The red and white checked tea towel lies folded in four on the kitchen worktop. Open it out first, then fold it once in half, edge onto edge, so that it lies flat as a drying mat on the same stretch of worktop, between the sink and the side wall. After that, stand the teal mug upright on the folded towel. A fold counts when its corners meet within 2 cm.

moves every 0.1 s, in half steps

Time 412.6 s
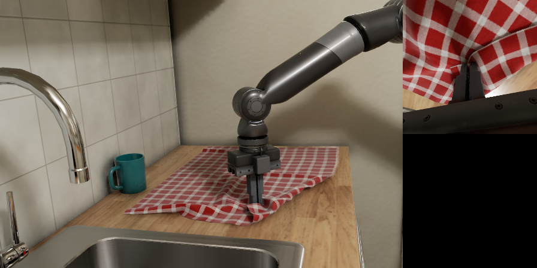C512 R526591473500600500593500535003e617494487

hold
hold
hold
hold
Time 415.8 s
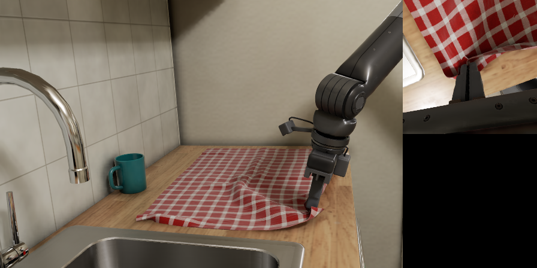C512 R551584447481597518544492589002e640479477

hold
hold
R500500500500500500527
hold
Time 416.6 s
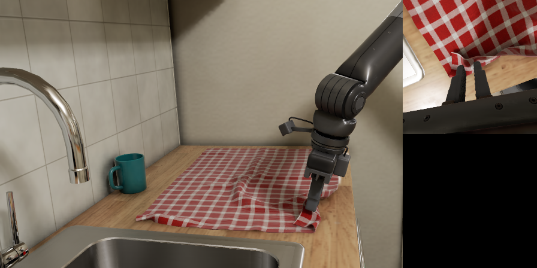C512 R551584447481597518545492589020e640479477

hold
hold
R500494500500500500520
R505470495
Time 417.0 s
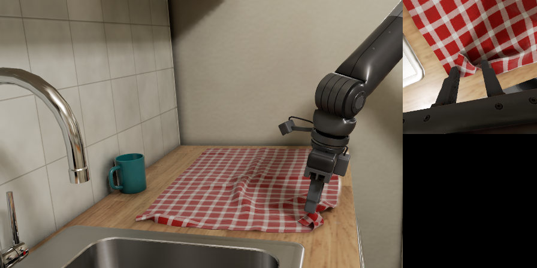C512 R551583447481597518545492589043e640479477

R512448490498502500514
R514448486494514497500
R514466486491526494500
R512478486489532492500
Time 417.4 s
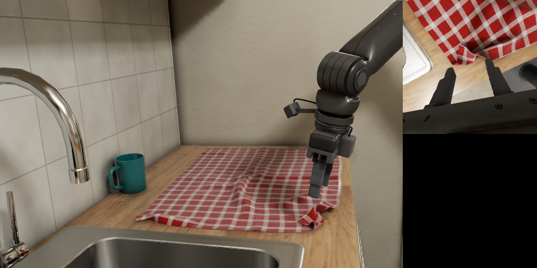C512 R554574444486598515555495583052e644477478

R512482488487536492504
R512486488487536492500
R512486488487536494500
R510486487487534494500
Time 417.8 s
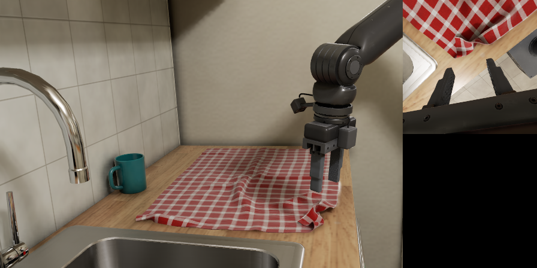C512 R557570441494599508575499566056e644477478

R510484487487534494504
R510484487487534492500
R510484487487532492500
R508492491493522495500
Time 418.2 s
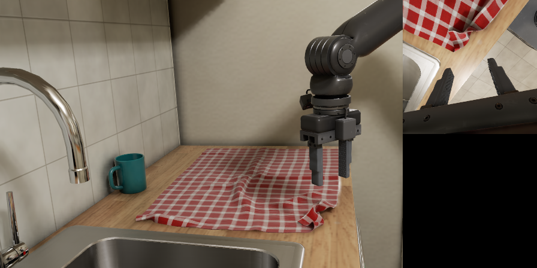C512 R559568439500600501587500549060e644477479

hold
R500500498
hold
R500500502500502500494
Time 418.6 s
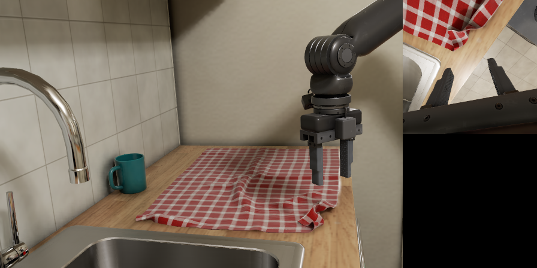C512 R559567438500600500589500545060e644477479

R492506509500514498500
R485512518499528496487
R480516521499534496500
R480514521501536496481
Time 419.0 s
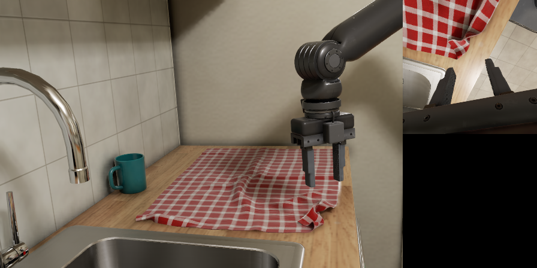C512 R556570442503600499596497527048e642478479

R481514519501536496500
R480514521501536496492
R480514521501536496500
R480514521499536496494
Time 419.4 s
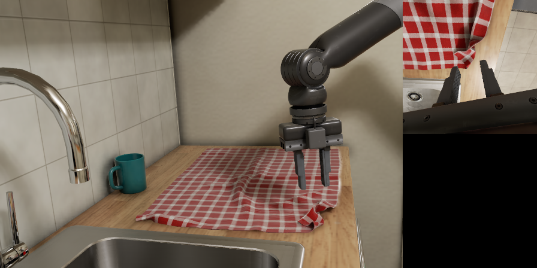C512 R552573446506600499600494501031e638480478

R480516521499536496500
R480514521501536496494
R480514521501536494500
R480514521499536494494
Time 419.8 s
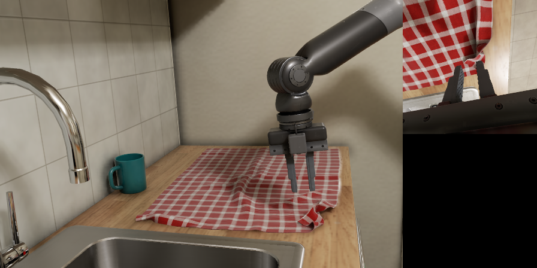C512 R548576450509600496596490474019e633483477

R480516521499536496500
R479518519501534496497
R483524516501528496500
R486534514500520498500
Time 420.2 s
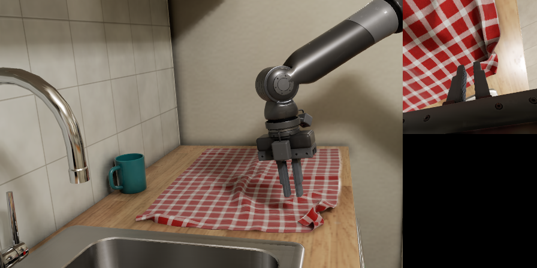C512 R544581454511599494587487453014e629486477

R490546511500510500500
R495552507500504500500
R497546504
R498532502
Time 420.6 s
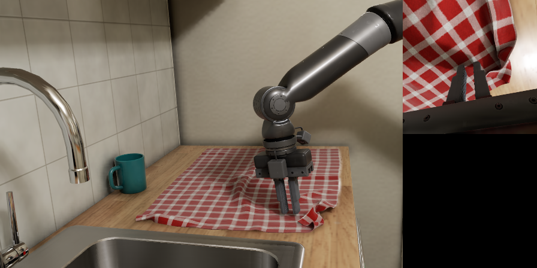C512 R542590456511599494586487450014e625489476

R500516500
hold
hold
R500502500500500500511
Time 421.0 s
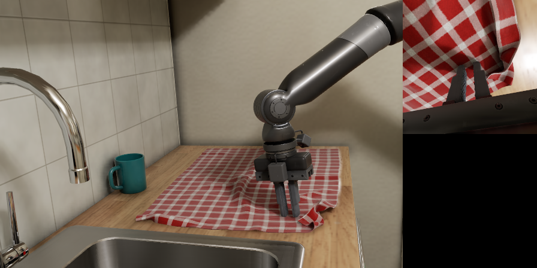C512 R542591456511599494586488450014e625490476

hold
hold
hold
hold
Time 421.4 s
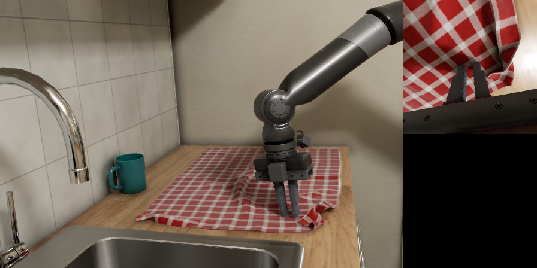C512 R542591456510599494586488450014e625490476

hold
hold
hold
hold
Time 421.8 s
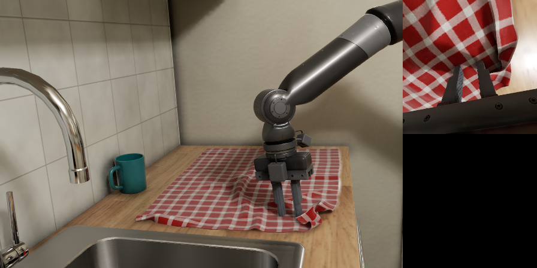C512 R542591455510599494586488450025e625490476

hold
R502504500500500500513
R507504497502498502500
R511506496503498507516
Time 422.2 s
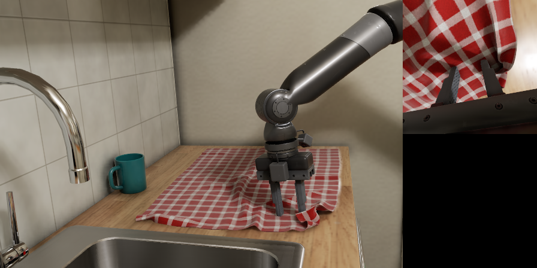C512 R543591455509599495586490451042e625489476

R513506494505500507500
R513506494503500505515
R513504492502500502500
R513504492502500502516
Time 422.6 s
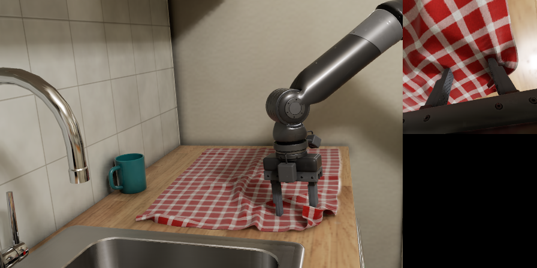C512 R545591454504600497587495450066e629487475

R515504492502500502500
R513504492502500500516
R513502492500500500500
R513502492500500500515
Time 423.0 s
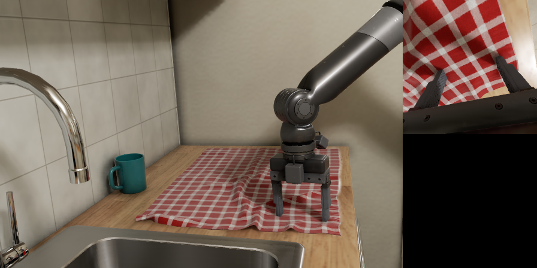C512 R548591452503600498587497450090e632485474

R513502492
R513502492500500500515
R513502492
R513502492
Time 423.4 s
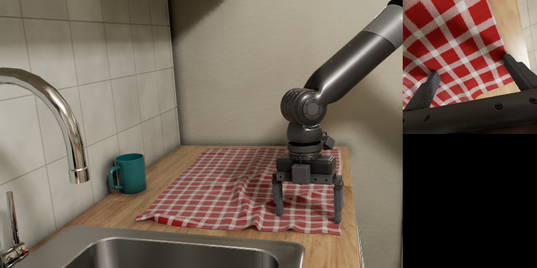C512 R550591451502600499587498450110e634484473

R513502492
R513502492
R511502496
hold
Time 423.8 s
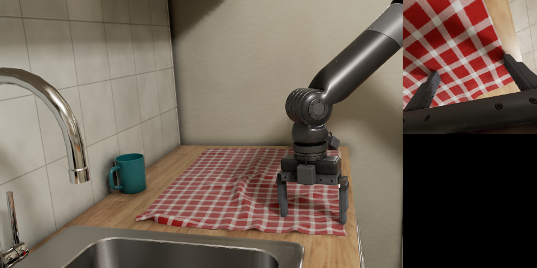C512 R552592450502600499587498450110e635483473

hold
hold
R501480494500500498484
R500462488504498499477
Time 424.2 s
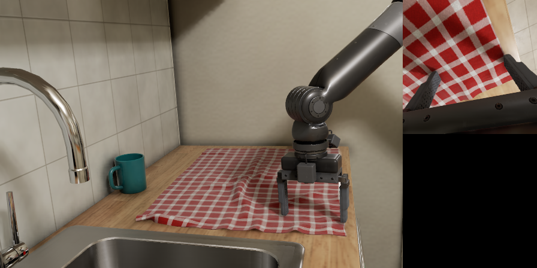C512 R553589449502600499587498450110e636483473

R501462482515494494500
R504480478524492490469
R504490474531490487500
R506494477532488487470e477530456
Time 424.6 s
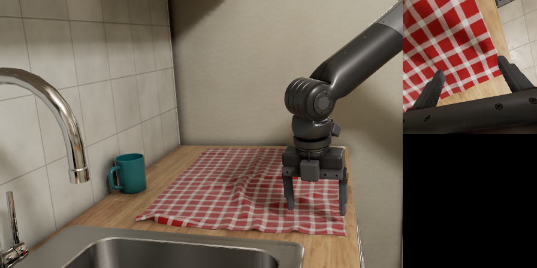C512 R553585445508599514589500455091e635486467

R506494475532488487500
R504494476532488489480
R504494474532488489500
R504494474532488487490
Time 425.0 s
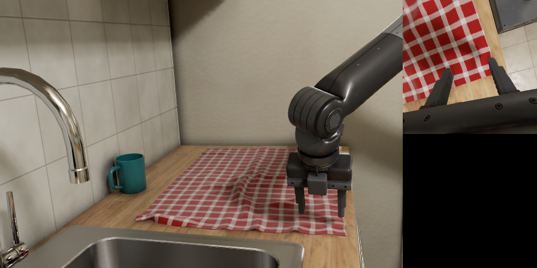C512 R554583439514590541593501464058e630493457

R504494474532488487500
R504494476530488489496
R505502483526490490500
R504512490520494491500
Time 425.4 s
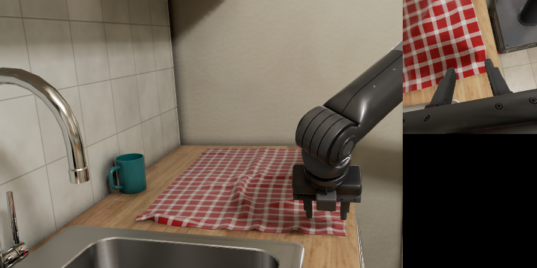C512 R555583435517580558596501471050e627502447

R504526501511496496500
R503534507504498499500
R503534507
R500528502
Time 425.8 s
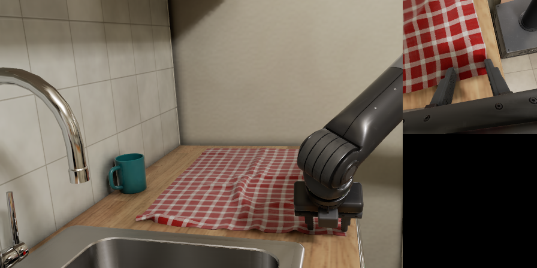C512 R555589436518576562596500473050e626505444

R500514500
hold
R502508500
hold
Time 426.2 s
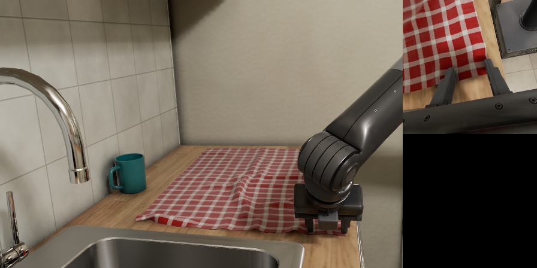C512 R555590436518576562596500473050e625506444

hold
R500506500
R500504500498500500490
hold
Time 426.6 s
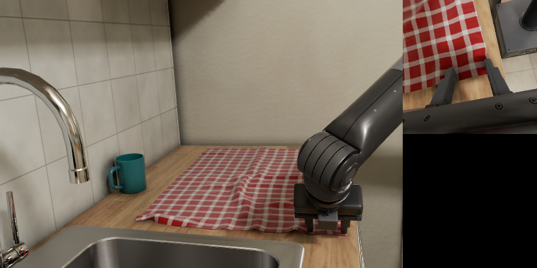C512 R555590436518577562596500473050e625506444

hold
hold
R502504500500500500495
hold
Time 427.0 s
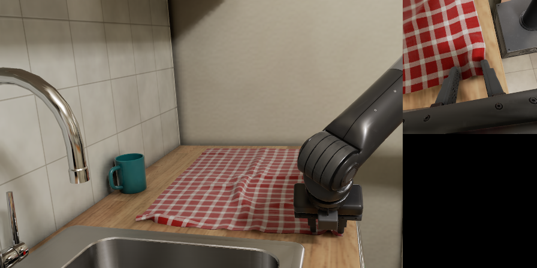C512 R555590436517576562596500473039e626506444

hold
R502504500498500500490
hold
hold
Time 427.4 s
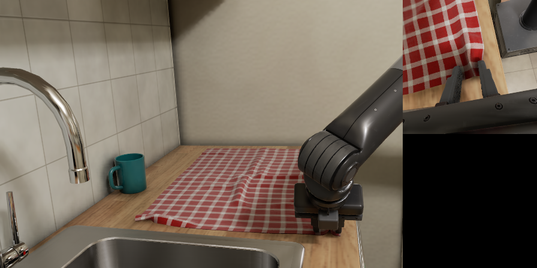C512 R555590436517577562596500473029e626506444

R500504500
R500504500500500500490
hold
hold
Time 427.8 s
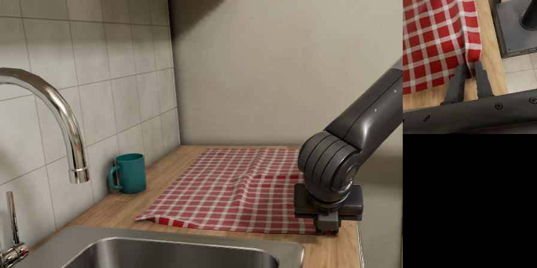C512 R555590436517577562596500473019e626506444

hold
R502506500500500500490
hold
hold
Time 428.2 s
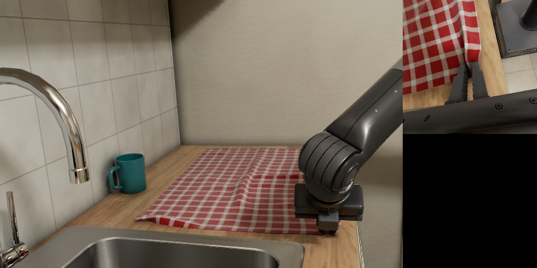C512 R555590436517576562596500473010e626506444

R500506500
R500506500498500500495
R500506500498500500495
hold
